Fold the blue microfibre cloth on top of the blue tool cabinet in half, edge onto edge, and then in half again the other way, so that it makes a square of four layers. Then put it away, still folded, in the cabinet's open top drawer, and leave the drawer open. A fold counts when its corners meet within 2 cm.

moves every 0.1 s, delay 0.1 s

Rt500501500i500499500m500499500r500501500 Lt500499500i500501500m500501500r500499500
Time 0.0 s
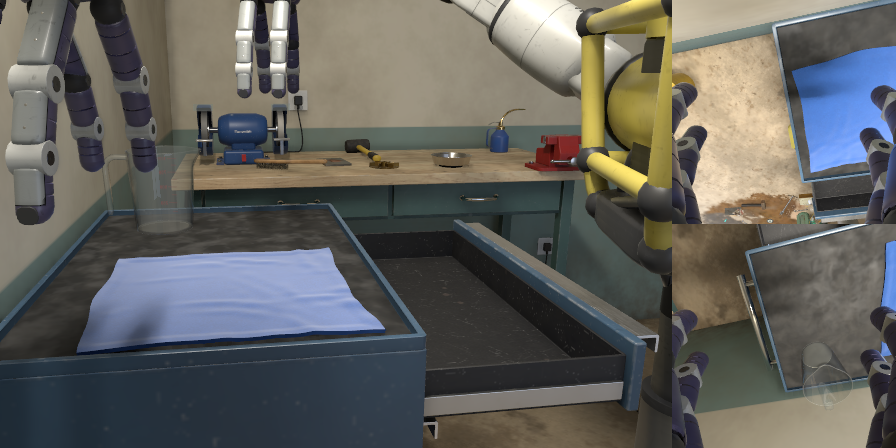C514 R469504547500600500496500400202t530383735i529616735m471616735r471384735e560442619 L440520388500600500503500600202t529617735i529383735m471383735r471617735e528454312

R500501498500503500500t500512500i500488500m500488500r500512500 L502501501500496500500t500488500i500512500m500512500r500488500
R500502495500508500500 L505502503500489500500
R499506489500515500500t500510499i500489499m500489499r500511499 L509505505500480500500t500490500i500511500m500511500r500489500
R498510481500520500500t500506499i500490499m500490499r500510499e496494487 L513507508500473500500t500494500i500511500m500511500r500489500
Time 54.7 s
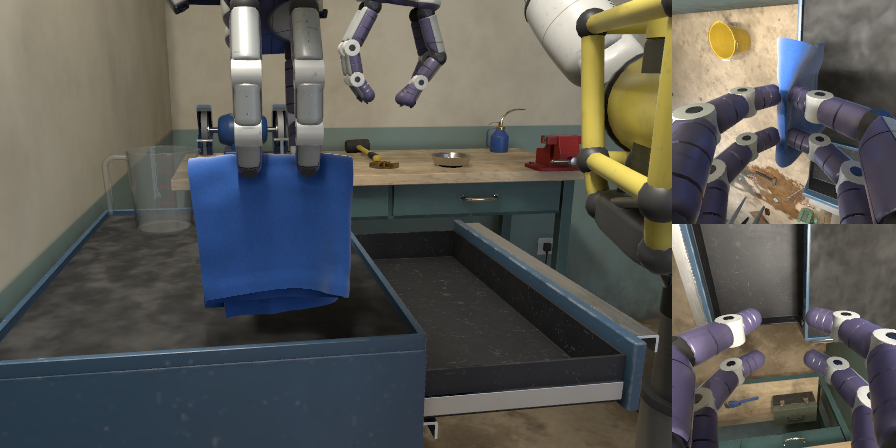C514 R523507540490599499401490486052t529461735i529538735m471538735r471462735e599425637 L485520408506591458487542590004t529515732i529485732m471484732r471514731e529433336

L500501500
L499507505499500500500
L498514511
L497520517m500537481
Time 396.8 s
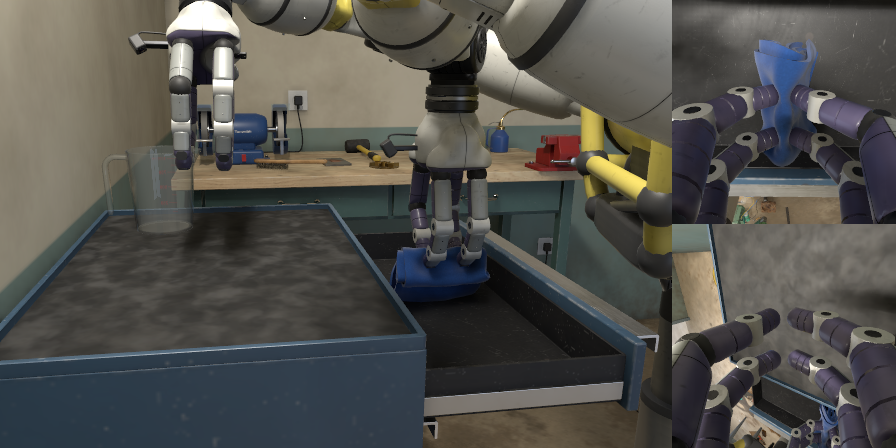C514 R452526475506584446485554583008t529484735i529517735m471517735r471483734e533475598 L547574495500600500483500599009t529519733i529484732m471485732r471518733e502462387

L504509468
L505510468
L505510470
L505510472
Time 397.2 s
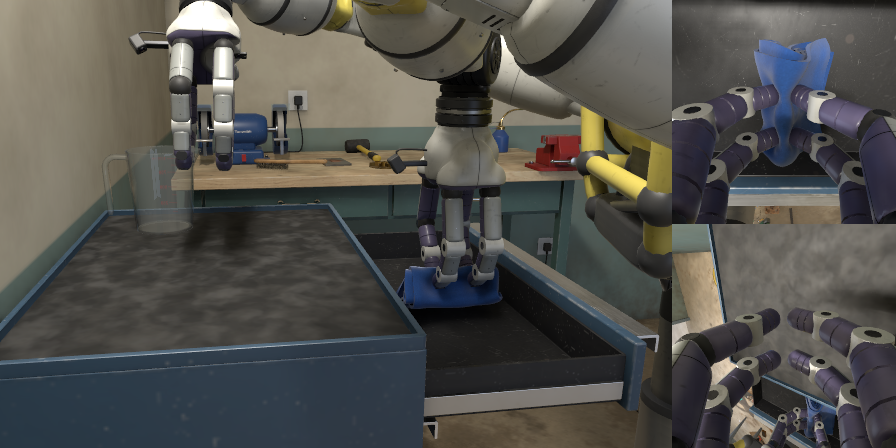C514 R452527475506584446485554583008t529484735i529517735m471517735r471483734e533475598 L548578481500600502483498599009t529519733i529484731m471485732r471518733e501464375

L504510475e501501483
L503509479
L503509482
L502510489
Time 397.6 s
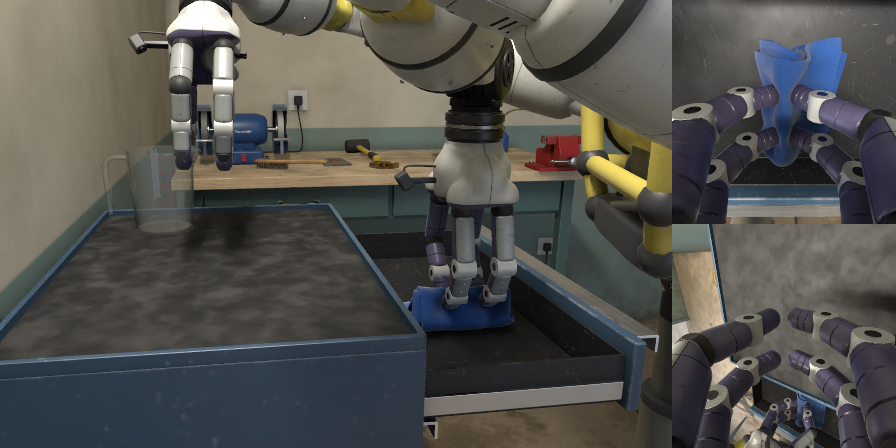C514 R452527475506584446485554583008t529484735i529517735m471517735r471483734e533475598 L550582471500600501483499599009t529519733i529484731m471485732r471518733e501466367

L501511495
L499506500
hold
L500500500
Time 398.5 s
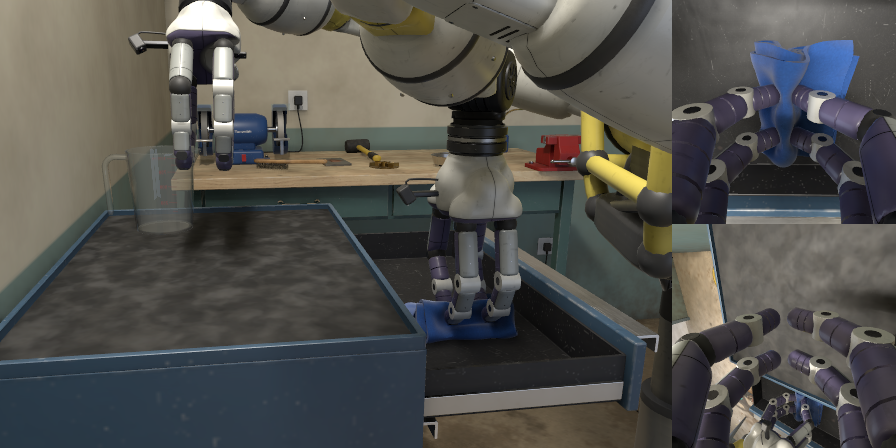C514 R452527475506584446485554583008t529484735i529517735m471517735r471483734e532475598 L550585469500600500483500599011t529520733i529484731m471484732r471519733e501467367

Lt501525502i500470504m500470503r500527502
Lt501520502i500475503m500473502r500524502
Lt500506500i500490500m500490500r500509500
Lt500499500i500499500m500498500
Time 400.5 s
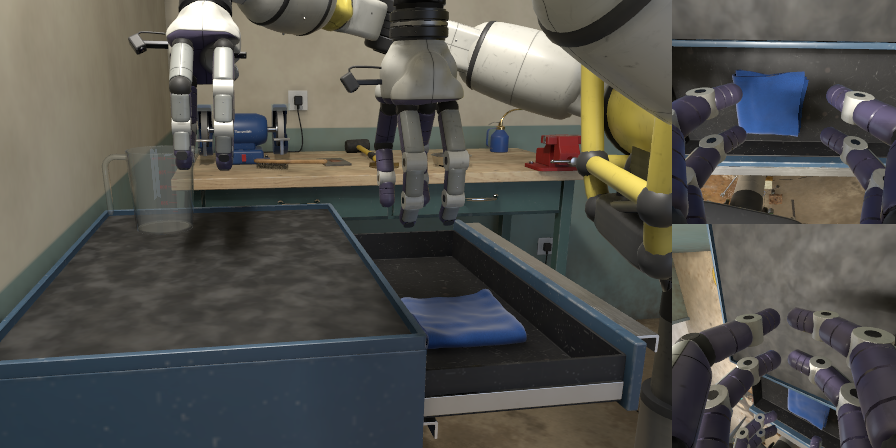C514 R452527475506584446485554583008t529484735i529517735m471517735r471483734e532475598 L527545482502600500484501599099t530563734i529438734m471437734r471562734e506455366

L479499509
L488500505
hold
hold
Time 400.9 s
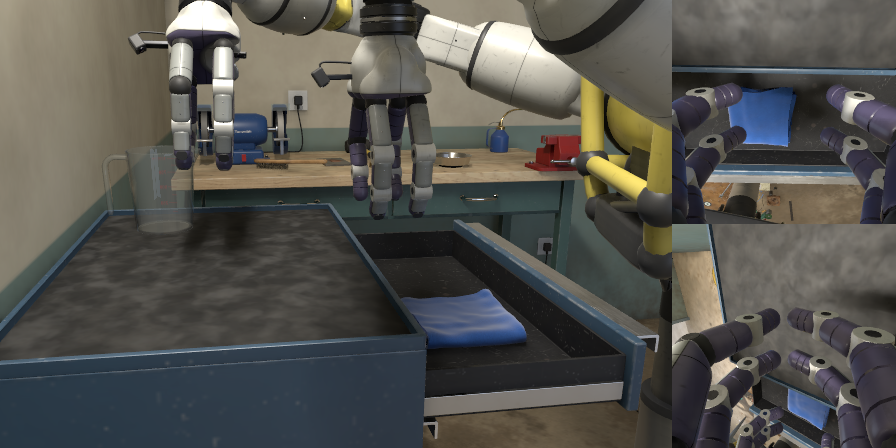C514 R452527475506584446485554583008t529484735i529517735m471517735r471483734e532475598 L520545485501600500484501599099t530563734i529438734m471437734r471562734e505456368

hold
R509499507499500499500 L503500494t500498500i500503500m500503500r500497500
R519497515498500499500 L507498488t500491499i500512499m500512499r500488499
R531495524497500499500 L512497482t500495500i500505500m500505500r500495500e505495481
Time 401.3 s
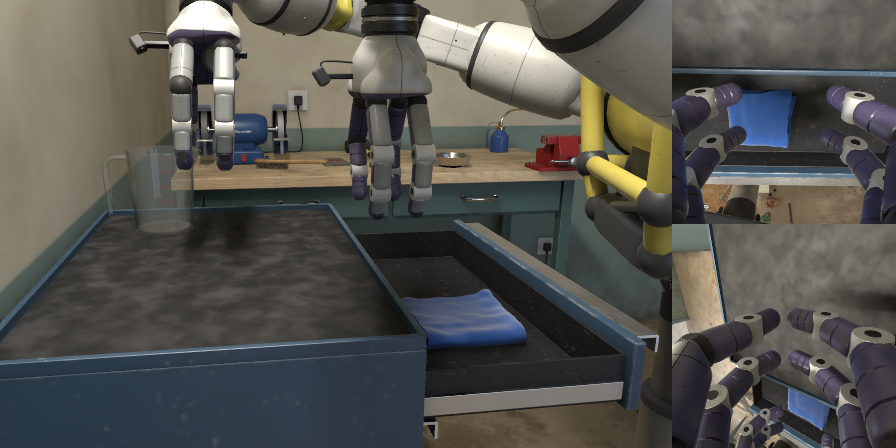C514 R454527476507584446485554583008t529484735i529517735m471517735r471483734e534476603 L520545483500600500483500599097t530562734i529439734m471439734r471561734e506456365

R540494529496500498500 L515496478t500495500i500507500m500507500r500493500e506494479
R544496530494499497500 L516496476t500486498i500519497m500519497r500481497e506496478
R545498530494499496500 L516497476t500497500i500505500m500504500r500496500e506497480
R547500528494498495500 L517499478t500489499i500516498m500515498r500485498
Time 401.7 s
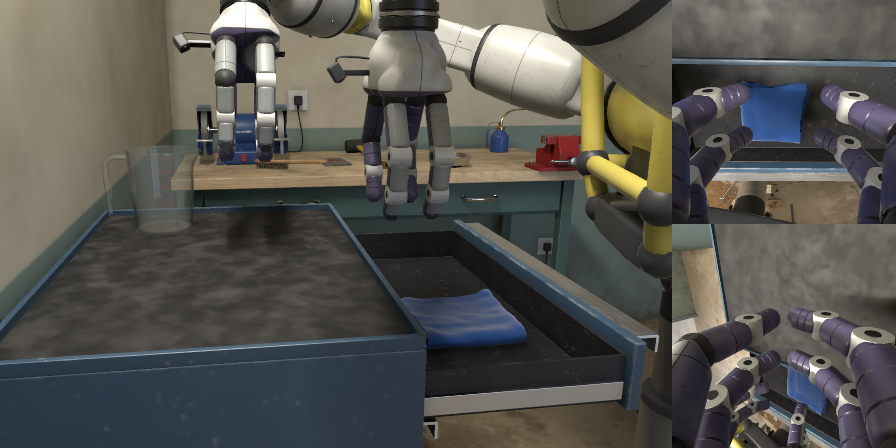C514 R470524487506580441486560579008t529484735i529517735m471517735r471483734e545478625 L526543474499600501483498599067t530548733i529455733m471455733r471545732e509454355

R549500526493498495500e529515545 L517499479t500502502i500495502m500496502r500504502
R550502523493498496500 L516500481t500500502m500496502r500504502
R550504521493498496500 L515501482t500502501i500495502m500496502r500504502
R550507518493498496500 L515502484t500498500r500501501
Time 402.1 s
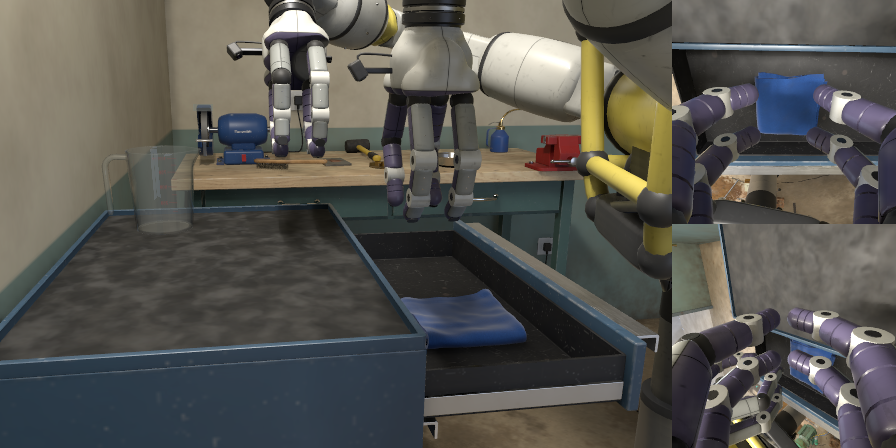C514 R491524497509574433488567573008t529484735i529517735m471517735r471483734e560484645 L534543465499600502484498599069t530549735i529454734m471453734r471547734e511453348

R550510516493498496500e533521536 L515502485t500495500i500504500m500504500r500496500
R551513515492498496500e535522534 L514503486t500493499i500510498m500510498r500490498
R550516514492498496500 L514504487t500496500i500505500m500505500r500495500
R549521513491498496500 L515506488t500494499i500508499m500508499r500492499
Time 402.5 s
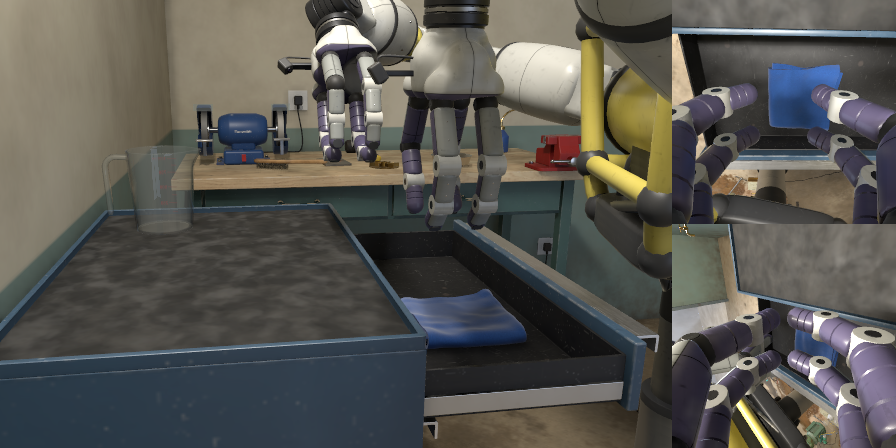C514 R512529503510567426489575566008t529484735i529517735m471517735r471483734e576493660 L540544459499600501483499599057t530542734i529460734m471460734r471540734e513453343

R546525510490498496500 L515507490t500487497i500517496m500516496r500484496
R540533506490498497500 L515509492t500498500i500503500m500503500r500497500
R533540503490498497500e530534518 L514511493t500492499i500511498m500511498r500489498e500499501
R523543502491498497500 L511512495t500502502i500494503m500495503r500505503e499499502
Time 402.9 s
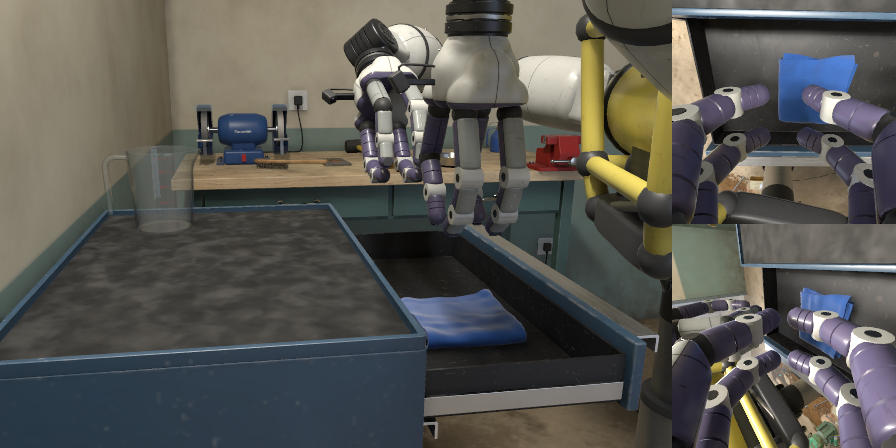C514 R531540506512556418491583555008t529484735i529517735m471517735r471483734e591507671 L546547455499600501483499599040t530535733i529469733m471469732r471531732e513453342

R516543501492499497500 L510513497t500496499i500505499m500505499r500495499e497502503
R511543500494499497500 L508512498t500500501i500496502m500496502r500504502e497503503
R507541500495499498500 L506511498t500495499i500508498m500508498r500492498
R503536500497500499500 L504510499t500499502i500500502m500500502r500500502
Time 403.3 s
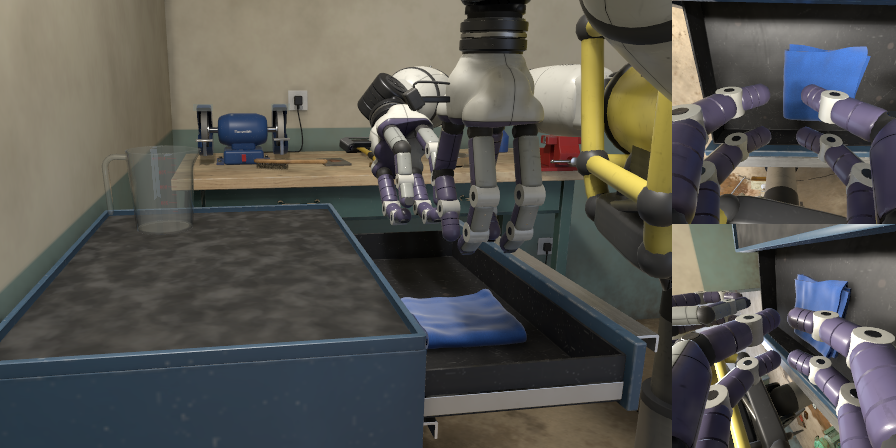C514 R537557506515546412493589545008t529484735i529517735m471517735r471483734e597520673 L550553453500600500483500599036t530532734i529470733m471470733r471530733e512454343

R501533500498500499500 L504509500t500498501i500502501m500502501r500498501
R500529500499500499500 L503507500t500497501m500500502r500500502
R500527500499500500500 L502506500t500495498i500507498m500507498r500493498
R500522499 L501505500t500486495i500521493m500521493r500479493
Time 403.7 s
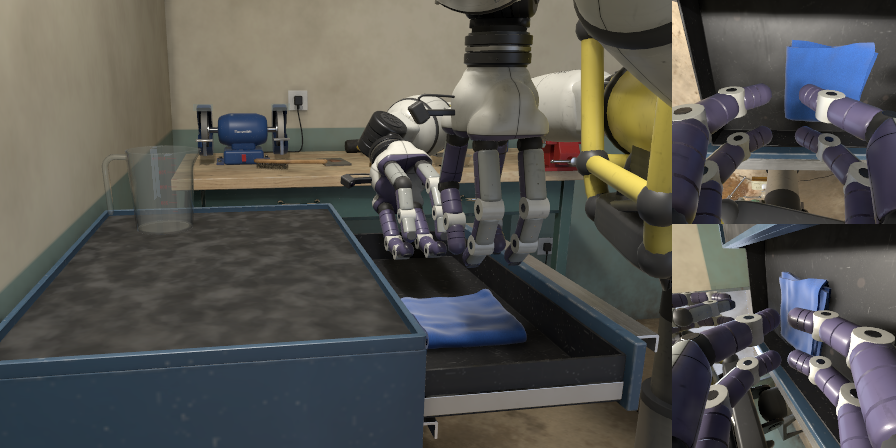C514 R538571506516542411494591541008t529484735i529517735m471517735r471483734e598527673 L552556453500600500483500599029t530528734i529473734m471473735r471527735e511455344

R500518499500501500500 L501504501t500497499i500505498m500505498r500495498
R499510499 Lt500490497i500513495m500514495r500486495
R500503500 Lt500504502i500495503m500495503r500505503
Lt500495499i500508498m500508498r500492498
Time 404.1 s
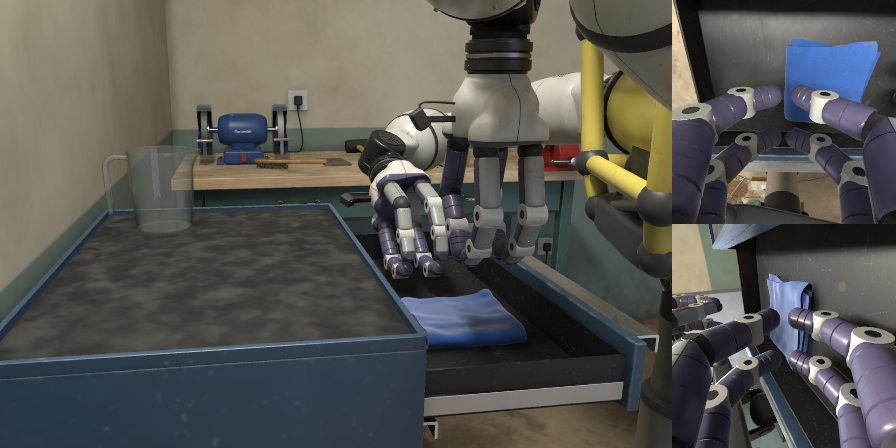C514 R537577505515541410494591540008t529484735i529517735m471517735r471483734e598530673 L552558454500600500483500599005t530518731i529487729m471488730r471512730e511456345

Lt500506504i500489505m500489505r500511505
Lt500507503i500488504m500487504r500513504
R500499502 L499501504
R499498504 L497501508t500505500i500492501m500492501r500508501
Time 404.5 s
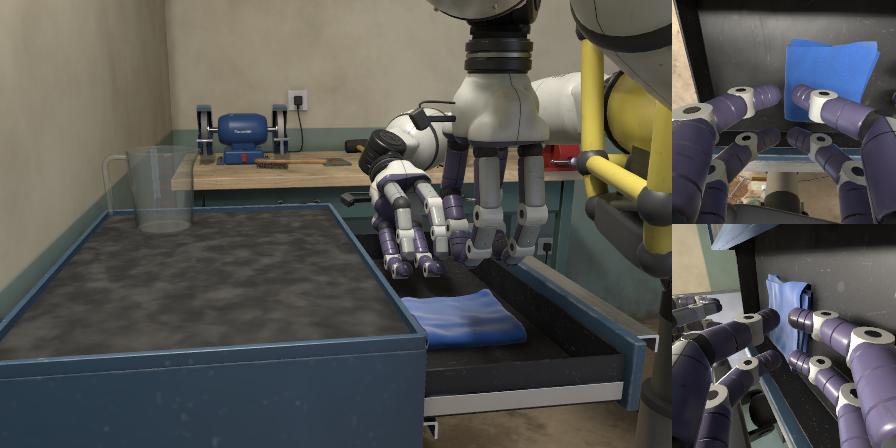C514 R538577506515542410494591541008t529484735i529517735m471517735r471483734e598529673 L552558454500600500483500599021t530524735i529477734m471477734r471523734e511456345

R499497506 L496502511t500504500i500495500m500495500r500505500
R499497506e502495501 L495502511t500505500i500495500m500495500r500505500
R499497505501500500500 L496502510t500504500i500495500m500496500r500505500
R499498505 L496502510t500505500i500495500m500495500r500505500
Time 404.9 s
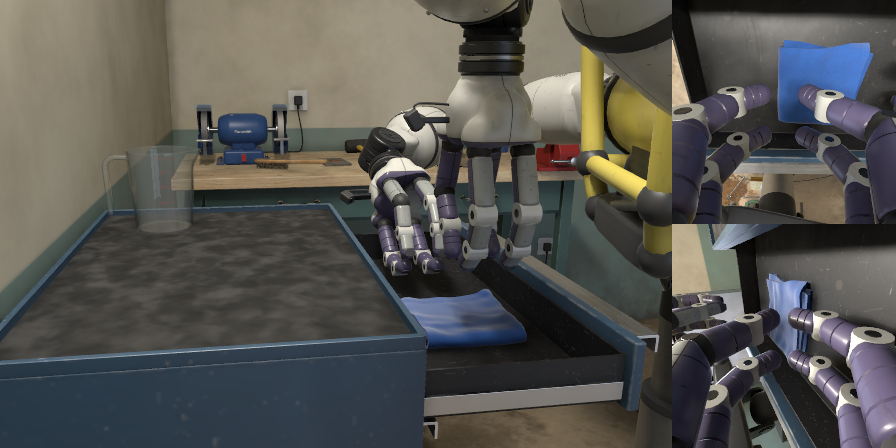C514 R537576508515542410494591541008t529484735i529517735m471517735r471483734e599528674 L550558458500600500484501599034t530530735i529471735m471470735r471530735e509456350

R499497505 L496502510t500504500i500495500m500496500r500504500
R499498505 L496503511t500505500i500495500m500495500r500505500
R499498505 L496503510t500504500i500496500m500496500r500504500e499498508
R499498505 L496503510t500505500i500495500m500495500r500505500
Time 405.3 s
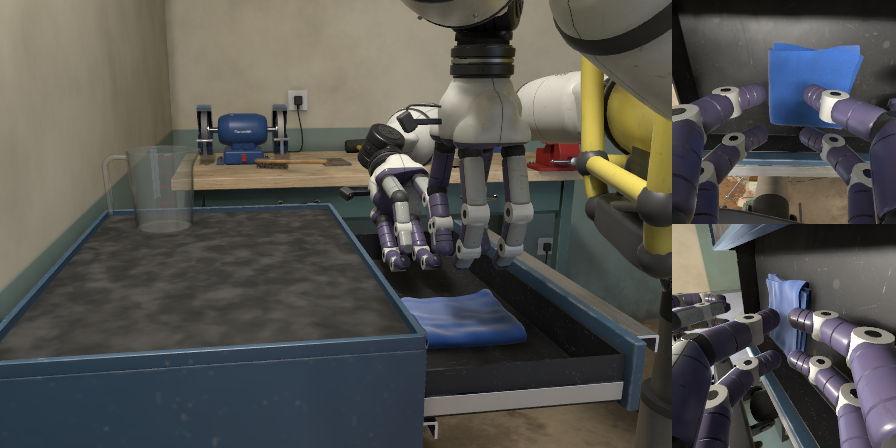C514 R537575510515542411494591542008t529484735i529517735m471517735r471483734e601527674 L549560463501600499484501599046t530536735i529465735m471465735r471535735e508456354

R499497505501500500500 L496503510t500504500i500496500m500496500r500504500
R499498505 L496504510t500505500i500495500m500495500r500505500
R499498505 L496504510i500496500m500496500r500504500
R499498505 L496504510t500504500i500495500m500495500r500505500
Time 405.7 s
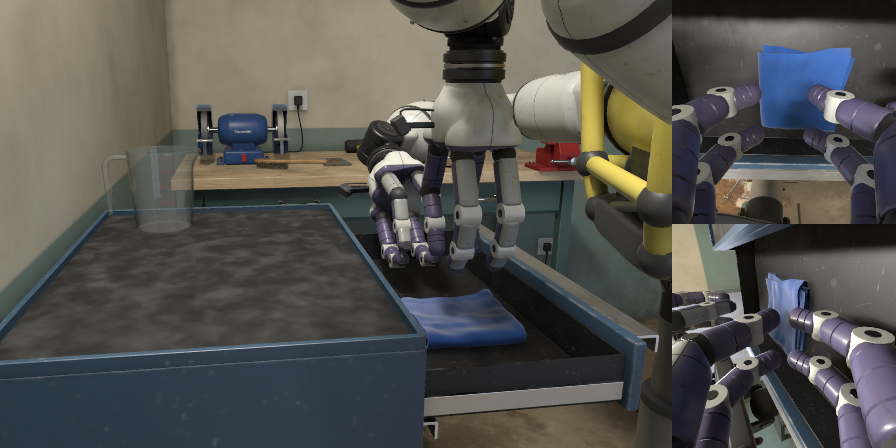C514 R537574512515543411494590543008t529484735i529517735m471517735r471483734e602526675 L547561467501600499483501599057t530542735i529459735m471459735r471541735e507457358

R499498505 L496504510500501500500t500504500i500496500m500495500r500504500
R499498504501500500500 L496505510t500505500i500495500m500495500r500505500
R499498504 L496505510500501500500t500504500i500495500m500496500r500504500
R500498504 L496505509500501501500t500504500i500495500m500495500r500505500
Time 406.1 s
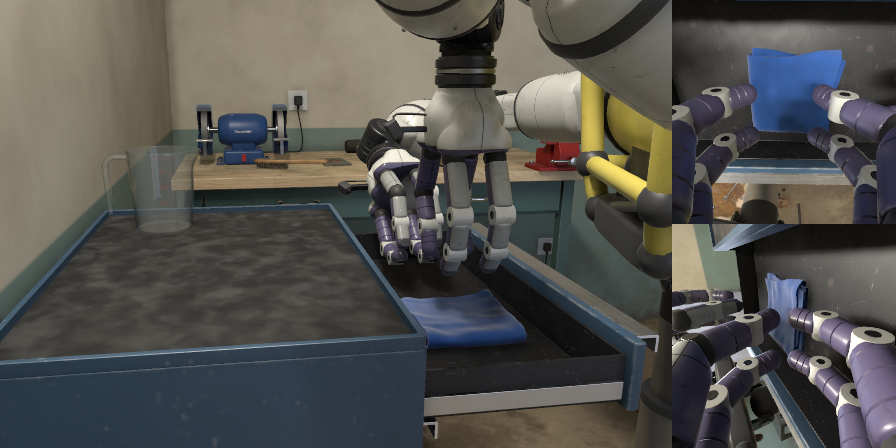C514 R536573514515544411494590543008t529484735i529517735m471517735r471483734e603526675 L545563471501600499484501599068t530547735i529454735m471453735r471546735e505458363

R499499504 L496505509499502501500t500504500i500496500m500495500r500505500
R499499504501500500500 L497505509499502500500t500505500i500495500m500495500r500505500
R499498503 L496505510499502500500t500504500i500495500m500496500r500505500
R500498503 L496506509499501500500t500505500i500495500m500495500r500505500
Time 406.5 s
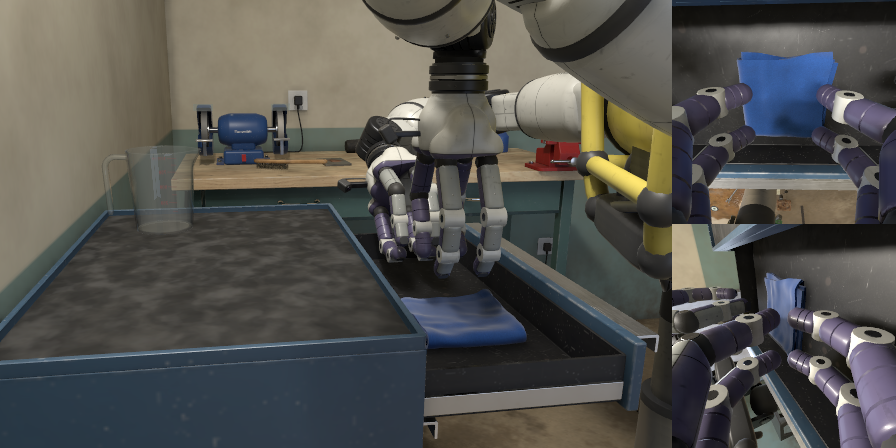C514 R536573516515545412494589544008t529484735i529517735m471517735r471483734e604525676 L544565475501600497487503599079t530552735i529448735m471448735r471552735e504460369

R500499504 L497506509499501500500t500504500i500496500m500495500r500505500
R499499504501500501500 L496507509499502500500t500505500i500495500m500495500r500505500
R499498503 L497507508499502501500t500504500i500495500m500495500r500504500
R500498503 L497508508499502501500t500505500i500495500m500495500r500505500
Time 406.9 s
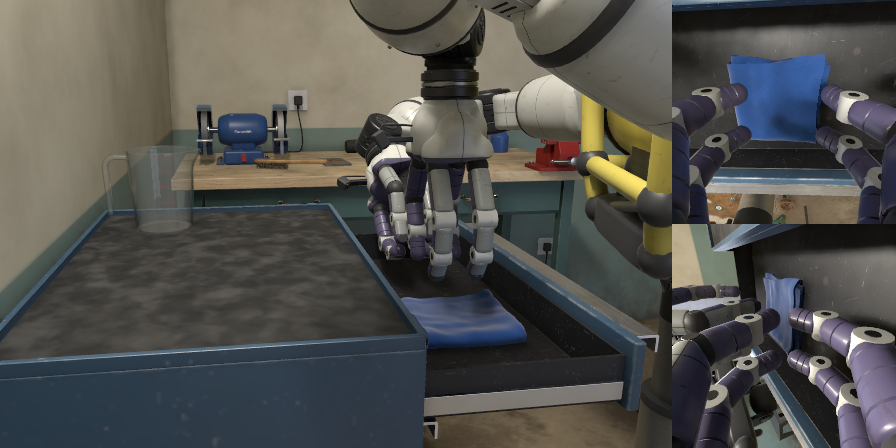C514 R535572517514546412493589545008t529484735i529517735m471517735r471483734e605524676 L542568478501600494490506599090t530558735i529443735m471443735r471558735e503461375

R500499504 L497508508t500504500i500495500m500495500r500505500
R499500504 L497509506499501500500t500505500i500495500m500495500r500505500
R499499504 L498510504499501500500t500504500i500495500m500495500r500505500e498503508
R500499504 L499510503t500505500i500495500m500495500r500505500e499502507
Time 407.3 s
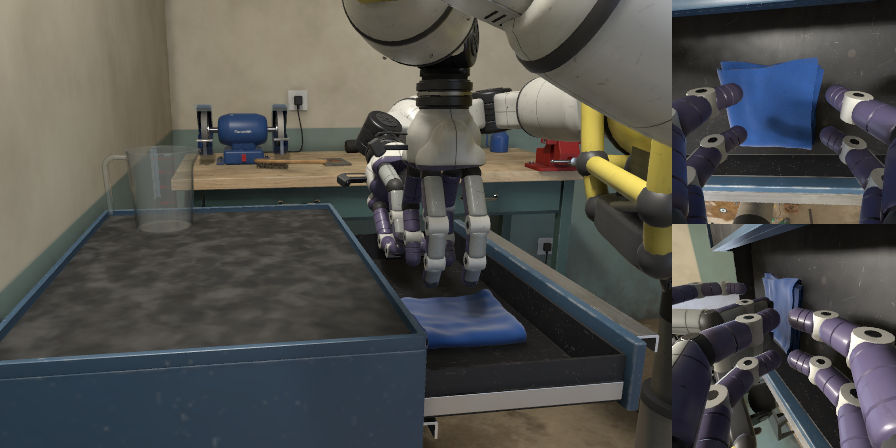C514 R535572519514546412493589545008t529484735i529517735m471517735r471483734e606524677 L541572481501600492491508599101t530563735i529437735m471437735r471563735e502463379

R499500503501500500500 L500511502t500504500i500495500m500496500r500505500e499503505
R499500502 L500512501t500505500i500495500m500495500r500505500e498505502
R500500502 L500512500500500500500t500504500i500495500m500495500r500504500e498505503
R500500503 L500512499t500505500i500495500m500494500r500505500
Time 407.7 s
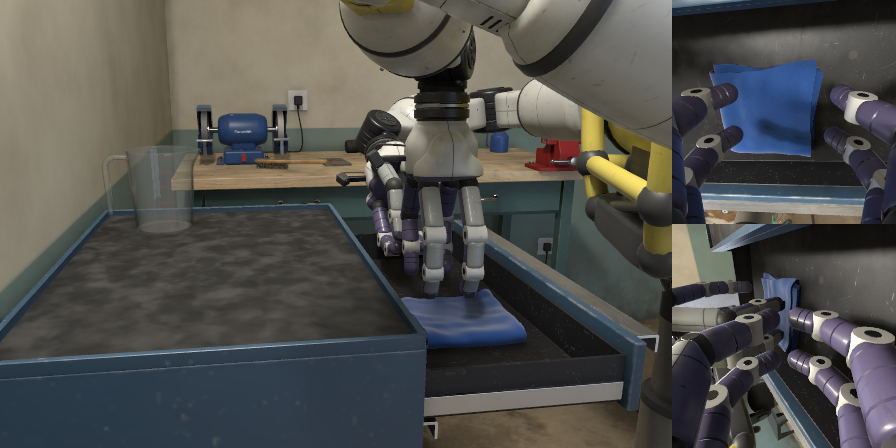C514 R535571520514546413493589546008t529484735i529517735m471517735r471483734e607524677 L541577482501600492492508599112t530569735i529431735m471431735r471569735e501465382

L500512500t500504500i500496500r500504500
R499500501 L500513500t500504500i500497500m500497500r500504500
L500513500t500502500i500498500
R500500501 L500513500
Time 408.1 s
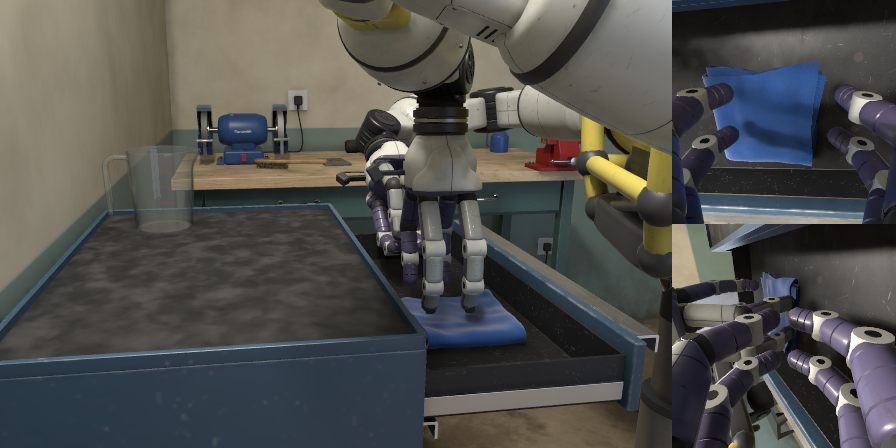C514 R535571521514546413493589546008t529484735i529517735m471517735r471483734e607524677 L541582482501600491492509599122t530574735i529427735m471427735r471574735e500468383

L500512500
L500511500
L500510500
L500509500
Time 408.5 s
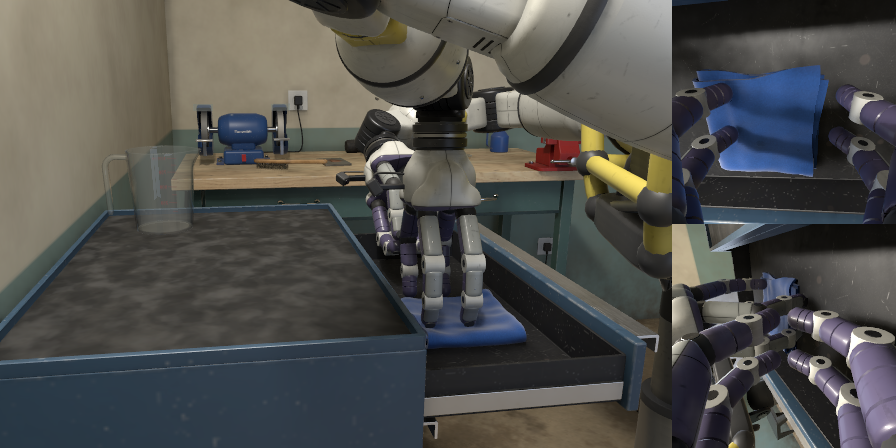C514 R535571521514546413493589546008t529484735i529517735m471517735r471483734e607524677 L541587482501600491492509599123t530574735i529426735m471426735r471574735e499470384

L500506500
Lr500501500
L500504499499500500500
R500500500
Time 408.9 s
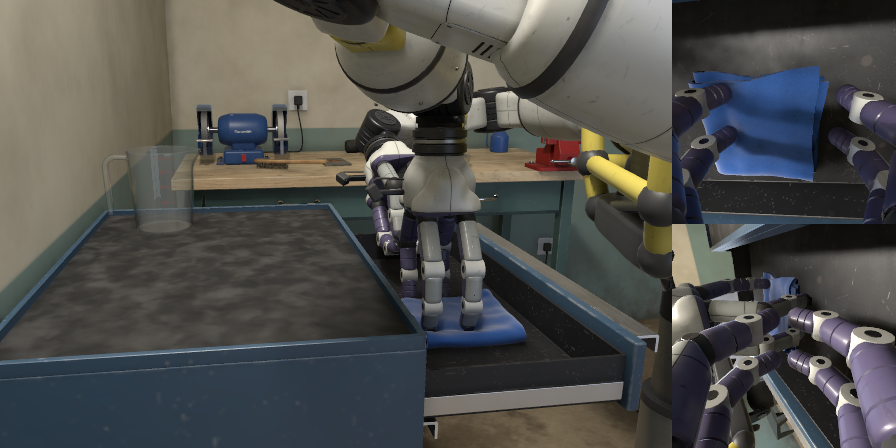C514 R535571521514547413493589546008t529484735i529517735m471517735r471483734e607524677 L541588482501600492492508599123t530574735i529425735m471426735r471574734e498471383

Lm500499499
L500502499500500501500r500502500
L500501499t500499500m500500499r500499501
L500501499t500496500i500506500m500506500r500493500
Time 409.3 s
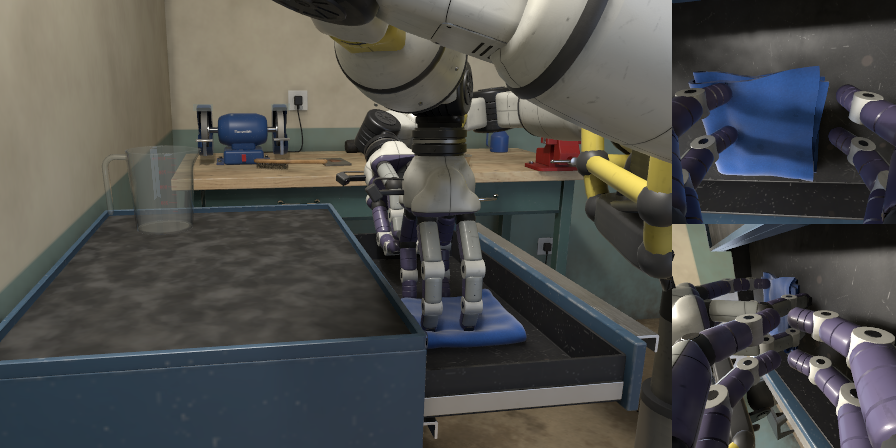C514 R535571521514546413493589546008t529484735i529517735m471517735r471483734e607524677 L541588482501600492492508599123t530574735i529426735m471426734r471574734e499471383

L500501498500500500500t500490500i500514500m500514501r500485500
L500501497t500482499i500526498m500526499r500473498
L501501497t500479498i500529497m500530497r500471497
L501501498t500505500i500493500m500493500r500509500
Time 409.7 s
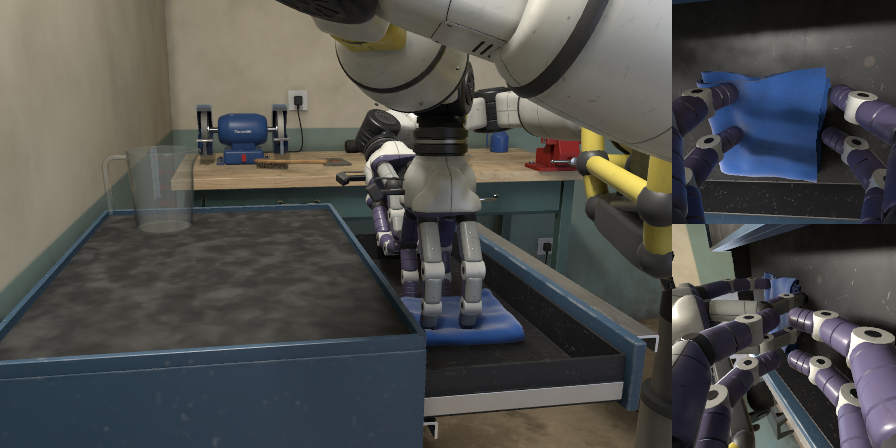C514 R535571521514546413493589546008t529484735i529517735m471517735r471483734e607524677 L541588481501600492492508599091t530560734i529443734m471443734r471554734e499471383

L500501498502500500500t500508501i500485502m500486502r500515502
L500500497503500500500t500511501i500477502m500477502r500518502
L500499496503500500500t500501500i500489501m500489501r500504500
L500499496503500500500m500493500
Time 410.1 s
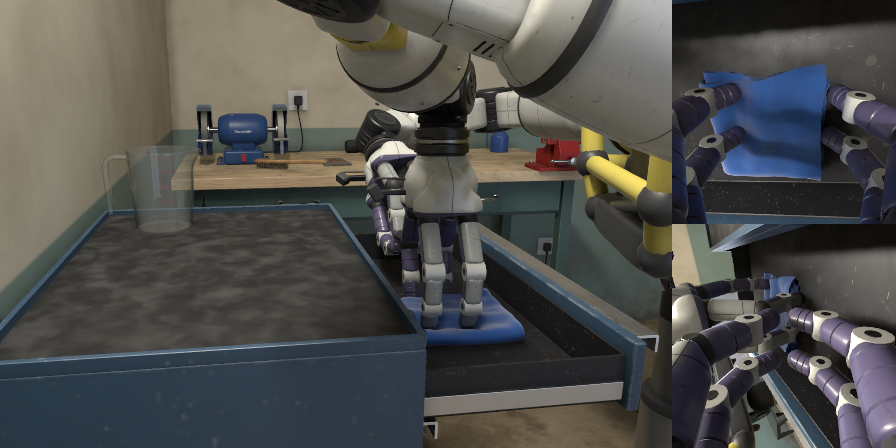C514 R535571521514546413493589546008t529484735i529517735m471517735r471483734e607524677 L541588480501600494492506599107t530565735i529432735m471433735r471564735e499471380

L500500497503500500500t500497500i500501500m500501500r500498500
L500500496503500500500i500503500m500503500r500498500
L500500497t500496500i500504500m500504500r500496500
L500501498i500505500m500505500
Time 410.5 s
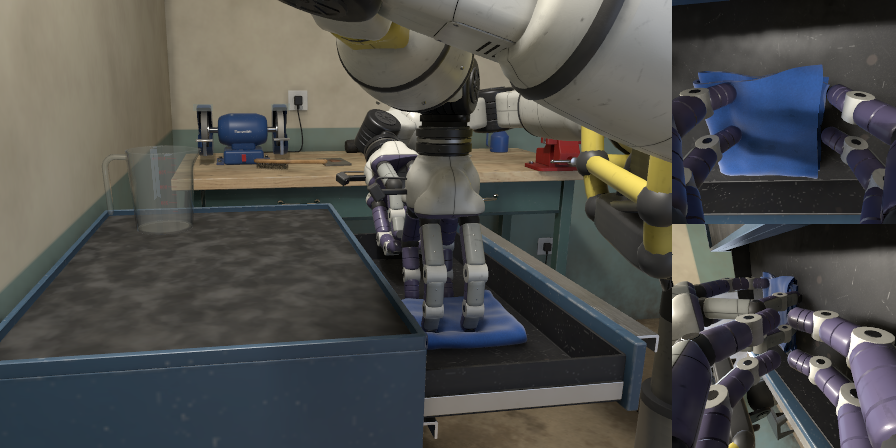C514 R535571521514546413493589546008t529484735i529517735m471517735r471483734e607524677 L541587479500600497492503600105t530563735i529432735m471432735r471563735e499471376

L500501498i500505500m500505500
Li500505500m500505500
Li500505500m500505500
Lt500490499i500513499m500513499r500486499
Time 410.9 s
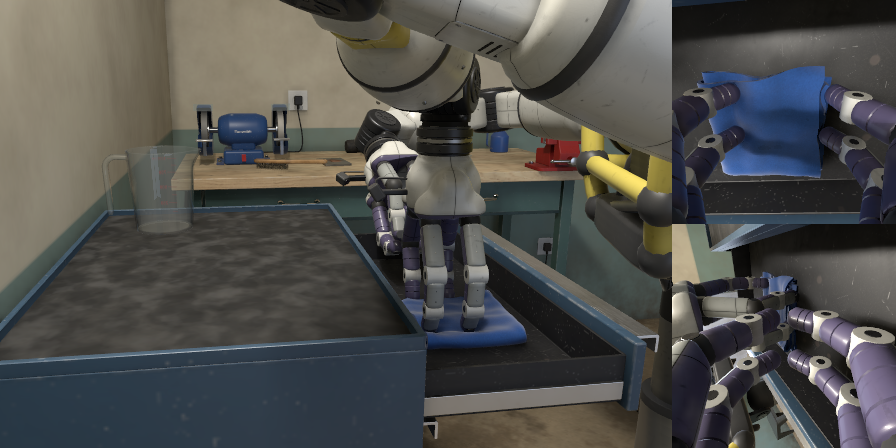C514 R535571521514546413493589546008t529484735i529517735m471517735r471483734e607524677 L541587478500600497492503600099t530561735i529436735m471436735r471561735e499471375

Lt500482497i500524496m500524496r500474495
Lt500482497i500523496m500523496r500475495
Lt500483497i500521496m500521496r500479496
Lt500486498i500516498m500516498r500485498
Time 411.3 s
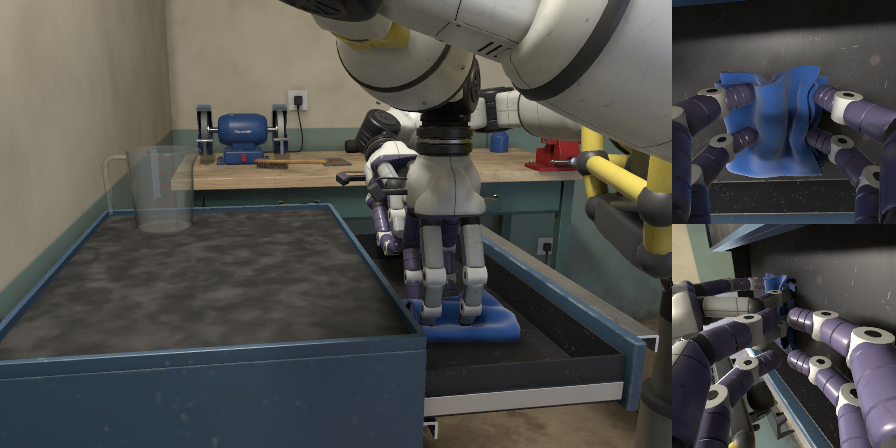C514 R535571521514546413493589546008t529484735i529517735m471517735r471483734e607524677 L541587478500600497492503600058t530542732i529459731m471459731r471536730e499471375

Lt500488499i500513499m500514499r500487499
Lt500489500i500511499m500512499r500488499
Lt500490499i500510498m500511498r500489498
Lt500490499i500511498m500512498r500488498
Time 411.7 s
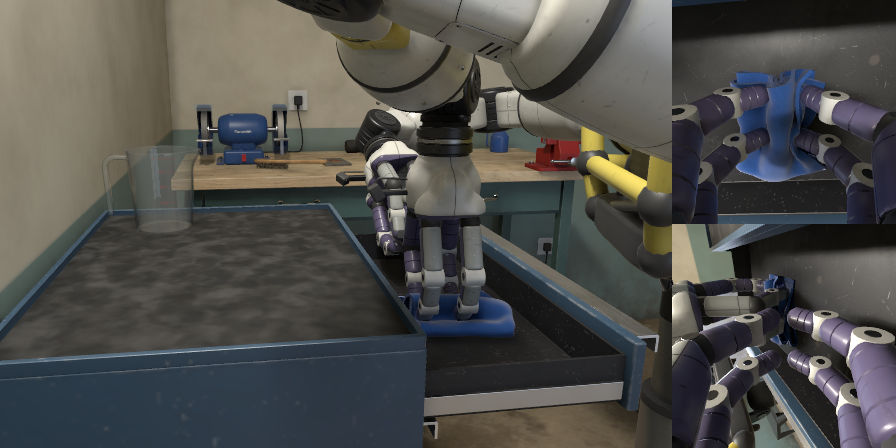C514 R535571521514546413493589546008t529484735i529517735m471517735r471483734e607524677 L541587478501600498492502600030t530528731i529472730m471472731r471523730e499471375

Li500509499m500509498r500491499
Lt500496501i500504501m500505500r500496501
Lt500498501i500502501m500502501r500499501
L500501501t500502501i500499501m500499501r500502501
L500501503t500516502i500485502m500485502r500518503
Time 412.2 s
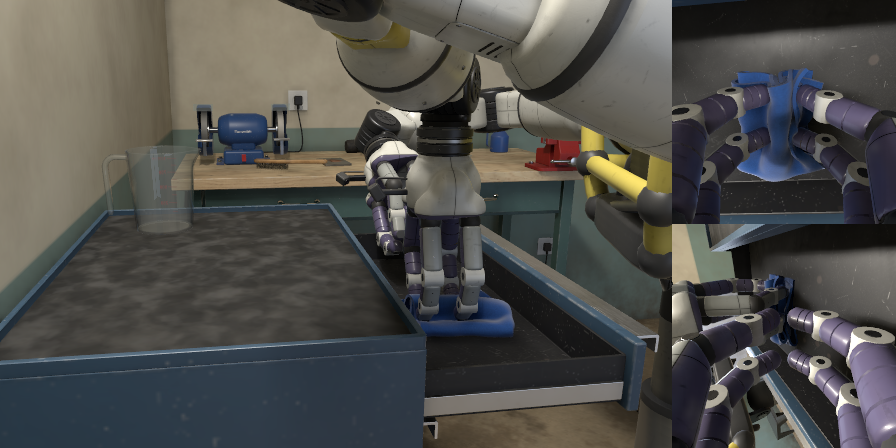C514 R535571521514546413493589546008t529484735i529517735m471517735r471483734e607524677 L541587478500600498492502600028t530526733i529472733m471472733r471523732e499471375

L500502504t500513501i500489501m500489501r500516502
L500502504t500523501i500477502m500478502r500527502
L500502503t500507500i500491501m500491501r500513501
L500502503t500514500i500479501m500480501r500522501
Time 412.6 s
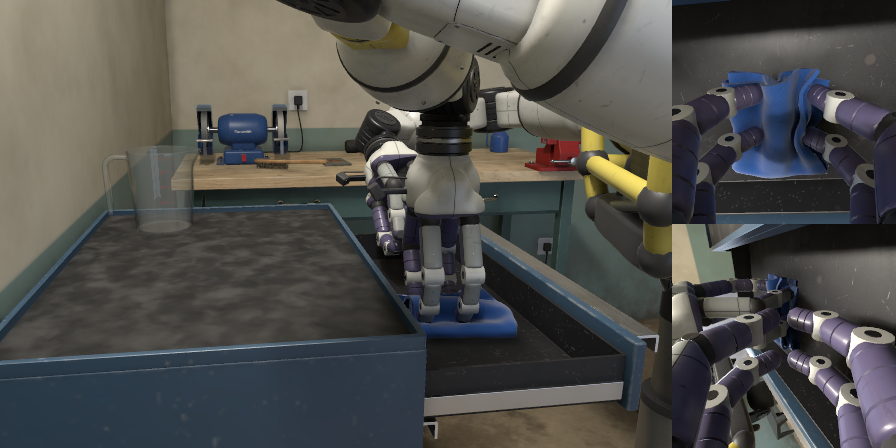C514 R535571521514546413493589546008t529484735i529517735m471517735r471483734e607524677 L541587480501600497492503600066t530547735i529456734m471455734r471544734e498471377

L500502503t500506500i500487500m500488500r500514500
L500502503499500500500t500517499i500474499m500475499r500526499
L499503503t500507500i500486500m500485500r500515500
L499503503t500516500i500477499m500476499r500521499
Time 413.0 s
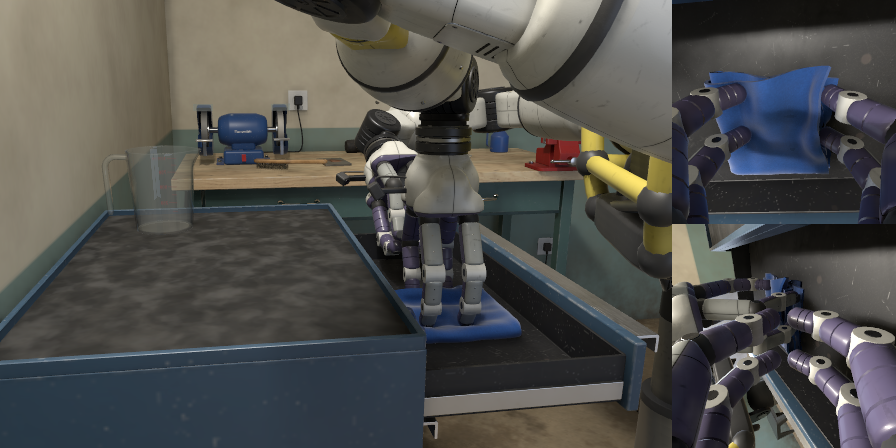C514 R535571521514547413493589546008t529484735i529517735m471517735r471483734e607524677 L541587481501600496492504600100t530561734i529435734m471436734r471566734e498471379

L500501503t500509500i500486499m500485499r500505500
Lt500512500i500482499m500482498r500505500
L500501502t500507500m500489499r500500501
Li500494500m500493500
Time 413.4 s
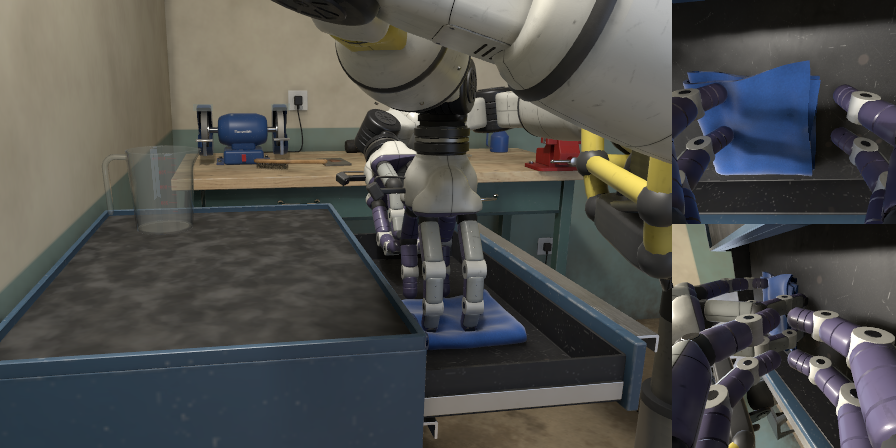C514 R535571521514546413493589546008t529484735i529517735m471517735r471483734e607524677 L541587482501600496492504600133t530574735i529415733m471416733r471577734e498471380

Li500500501m500499501
Li500503501m500503501r500499500
Li500505501m500505501
Li500507501m500506501
L500500500501500500500i500508501m500507501
